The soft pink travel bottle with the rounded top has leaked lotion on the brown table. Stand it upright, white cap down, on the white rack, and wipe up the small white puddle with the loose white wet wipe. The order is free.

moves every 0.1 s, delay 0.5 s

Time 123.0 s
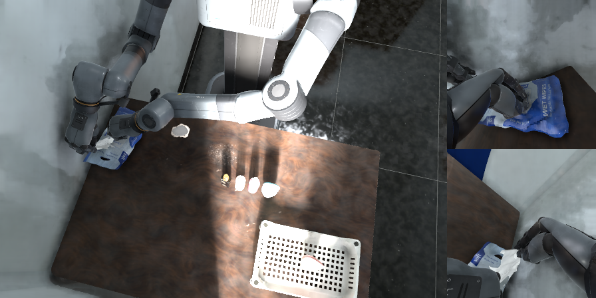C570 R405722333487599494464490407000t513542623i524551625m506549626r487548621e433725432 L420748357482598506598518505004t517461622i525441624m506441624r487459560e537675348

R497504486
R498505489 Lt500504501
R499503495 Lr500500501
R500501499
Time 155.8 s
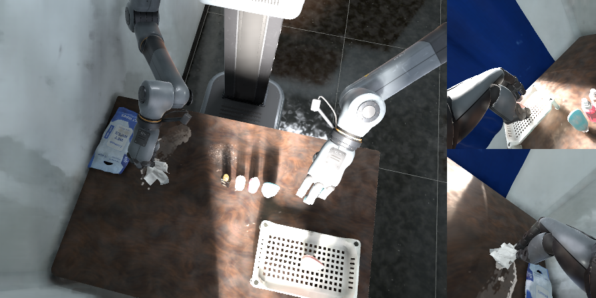C570 R447729326493599492459490409000t514539624i524550625m506549625r487548621e437705435 L551692299488597477545526586030t517477623i526430624m506430625r487460566e637626383

R503513511
R503513510
R503513509
R502513509
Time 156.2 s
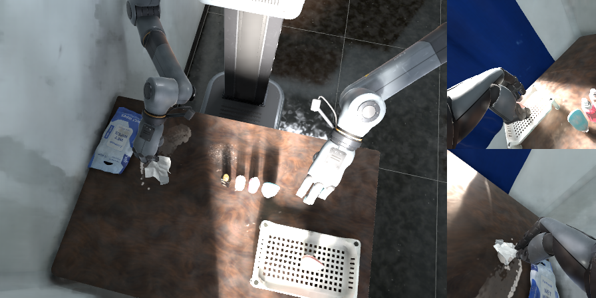C570 R449734331493599492459490409000t514539624i524550625m506549625r487548621e437705441 L551692299488597477545526586030t517477623i526430624m506430625r487460566e637626383

R502513509
R502513509
R502513509
R503513510
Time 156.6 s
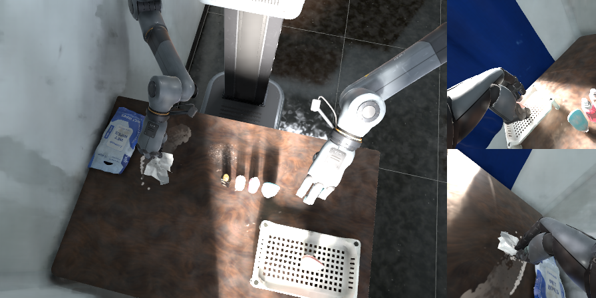C570 R450740336493599492459490409000t514539624i524550625m506549625r487548621e438705447 L551692299488597477545526586030t517477623i526430624m506430625r487460566e637626383

R504509513500501500500
R505505517
R506502520501502499500e501497516
R507501521
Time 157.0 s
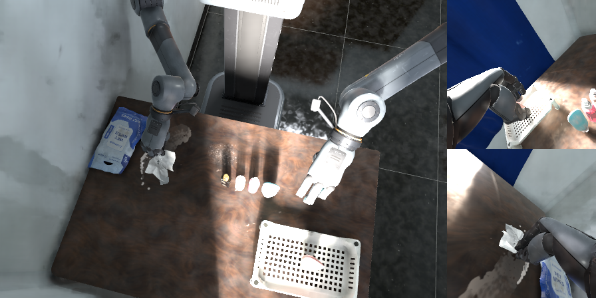C570 R451745340493599492459490409000t514539624i524550625m506549625r487548621e439704451 L551692299488597477545526586030t517477623i526430624m506430625r487460566e637626383

R507500521501502500500
R507500521502502500500
R507500521
R506498519501502499500
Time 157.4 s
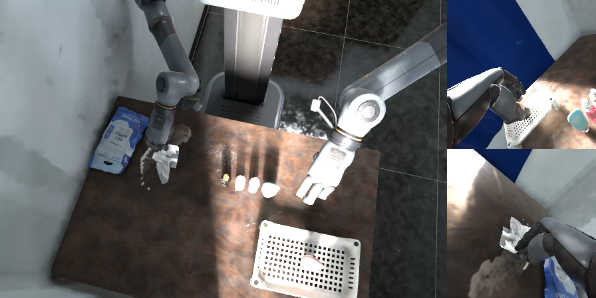C570 R453749346493599493458490410000t514539624i524550625m506549625r487548621e440704457 L551692299488597477545526586030t517477623i526430624m506430625r487460566e637626383

R502489510503503498500
R498479498506504497500
R496473491507504496500
R496472489507504496500e501509474
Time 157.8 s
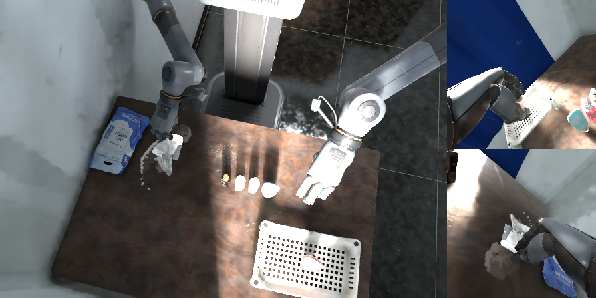C570 R456749355493600495455492411000t514539624i524550625m506549625r487548621e442702465 L551692299488597477545526586030t517477623i526430624m506430625r487460566e637626383

R495471490507504496500e501509471
R495470491507504496500e503508471
R495469493506504497500e503507472
R495468494505503498500
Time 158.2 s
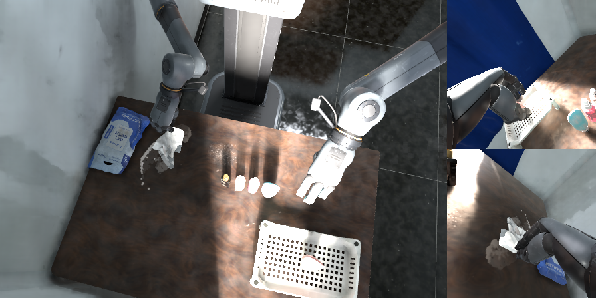C570 R456741358498600502450500413000t514539624i524550625m506549625r487548621e444703464 L551692300488597477545526586030t517477623i526430624m506430625r487460566e637626383

R495469497504502498500
R497472500504502497500
R501483507
R505495512
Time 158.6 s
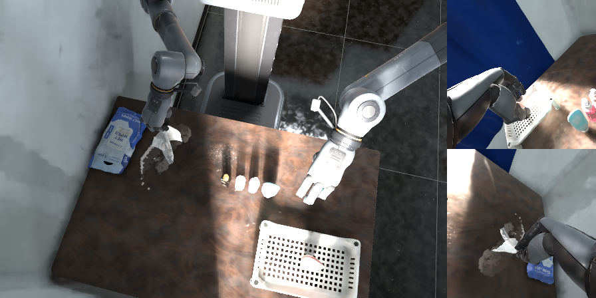C570 R454730355503599511446511416000t514539624i524550625m506549625r487548621e445706455 L551692299488597477545526586030t517477623i526430624m506430625r487460566e637626383

R504501510
hold
hold
hold
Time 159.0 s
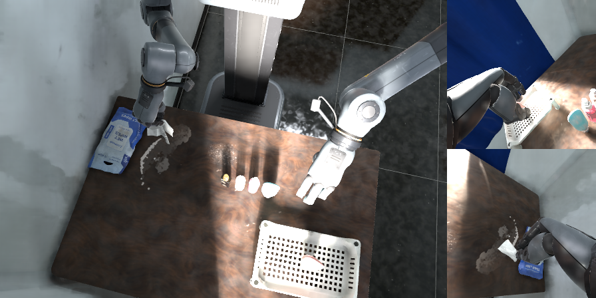C570 R453717354507598516444517419000t514539624i524550625m506549625r487548621e446708444 L551692299488597477545526586030t517477623i526430624m506430625r487460566e637626383

hold
hold
hold
hold
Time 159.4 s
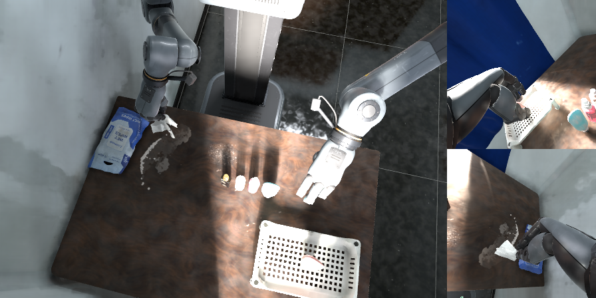C570 R454717358507598516444518419000t514539624i524550625m506549625r487548621e447708446 L551692300488597477545526586030t517477623i526430624m506430625r487460566e637626383

hold
hold
hold
hold
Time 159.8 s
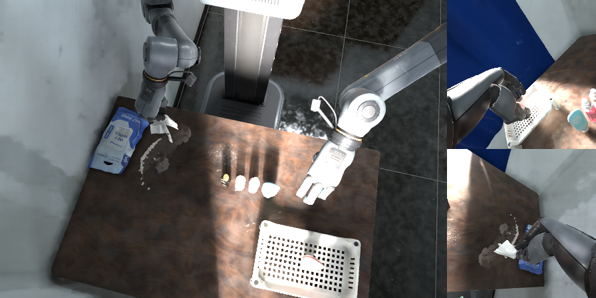C570 R454717357507598517444518419000t514539624i524550625m506549625r487548621e447708446 L551692299488597477545526586030t517477623i526430624m506430625r487460566e637626383

hold
hold
hold
hold
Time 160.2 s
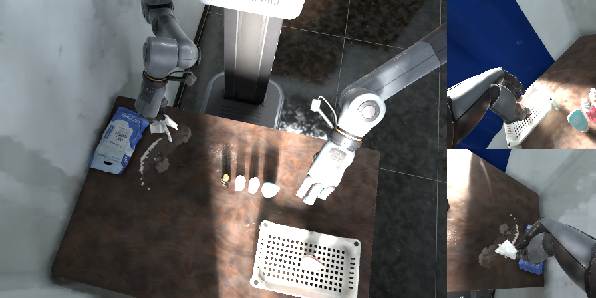C570 R454717357507598517444518419000t514539624i524550625m506549625r487548621e447708446 L551692299488597477545526586030t517477623i526430624m506430625r487460566e637626383

hold
hold
hold
hold
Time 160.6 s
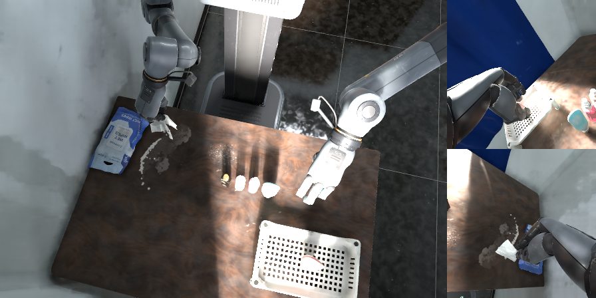C570 R454717357507598517444518419000t514539624i524550625m506549625r487548621e447708446 L551692299488597477545526586030t517477623i526430624m506430625r487460566e637626383

hold
hold
hold
hold
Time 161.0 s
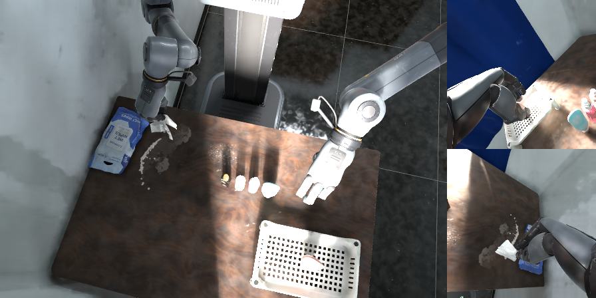C570 R454717357507598517444518419000t514539624i524550625m506549625r487548621e447708446 L551692299488597477545526586030t517477623i526430624m506430625r487460566e637626383

hold
hold
hold
hold
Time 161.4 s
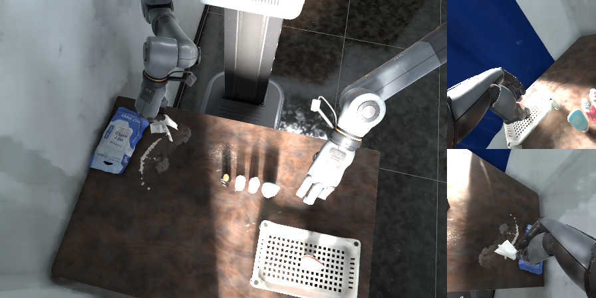C570 R454717357507598517444518419000t514539624i524550625m506549625r487548621e447708446 L551692299488597477545526586030t517477623i526430624m506430625r487460566e637626383

hold
hold
hold
hold
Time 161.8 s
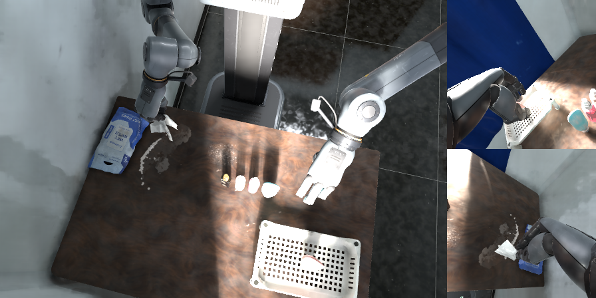C570 R454717357507598517444518419000t514539624i524550625m506549625r487548621e447708446 L551692299488597477545526586030t517477623i526430624m506430625r487460566e637626383

hold
hold
hold
hold
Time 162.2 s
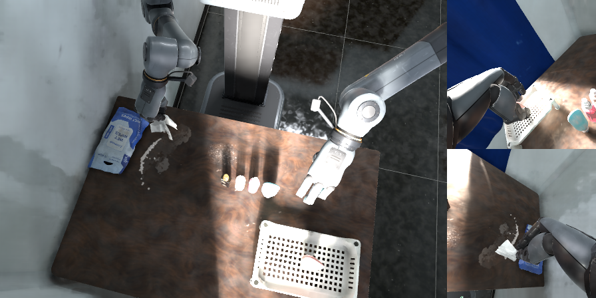C570 R454717357507598517444518419000t514539624i524550625m506549625r487548621e447708446 L551692299488597477545526586030t517477623i526430624m506430625r487460566e637626383

hold
hold
R500501507500499500500
R500503515500497500500
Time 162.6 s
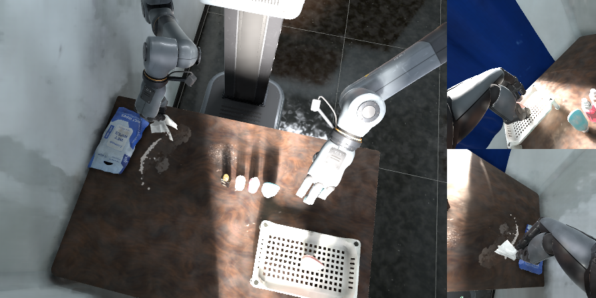C570 R454717357507598517444518419000t514539624i524550625m506549625r487548621e447708446 L551692299488597477545526586030t517477623i526430624m506430625r487460566e637626383

R501504523500496500500
R500505525500496500500
R497508514500497500500
R495511500500498500500
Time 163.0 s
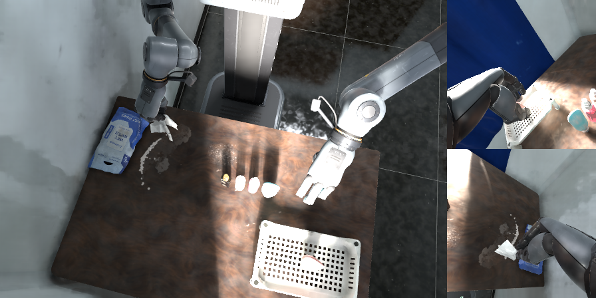C570 R454717358507598516444518419000t514539624i524550625m506549625r487548621e447708446 L551692299488597477545526586030t517477623i526430624m506430625r487460566e637626383

R494513490
R493513485
R493512485
R493512486
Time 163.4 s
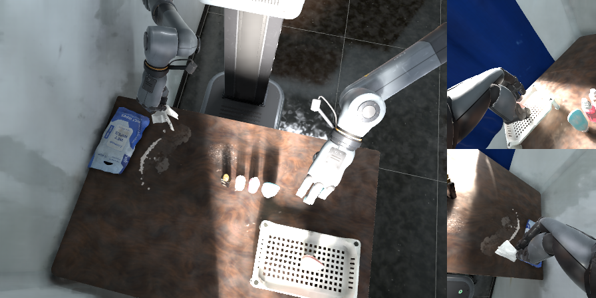C570 R454720367506598517449518416000t514539624i524550625m506549625r487548621e446705459 L551692300488597477545526586030t517477623i526430624m506430625r487460566e637626383

R493512487
R493512487
R493512487
R494513487e494500492
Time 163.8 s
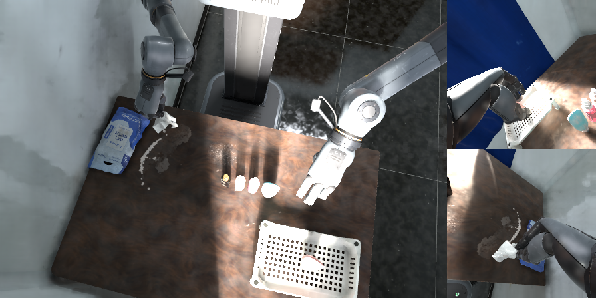C570 R452725362506598517449518416000t514539624i524550625m506549625r487548621e445705458 L551692299488597477545526586030t517477623i526430624m506430625r487460566e637626383

R494513488
R494513489
R494513490500499500500
R495513490
